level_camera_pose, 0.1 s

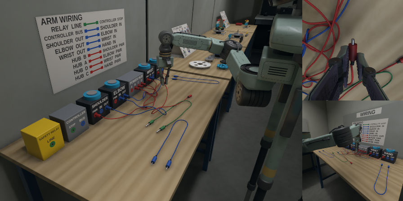R 77 449 1111, 1 100 0, 98 -1 21, 12. Base. Camera 547, 0 46 89, 100 0 0
R519612528501600500598499521012 B500500500

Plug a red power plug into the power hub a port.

R507614522500600500583500556000
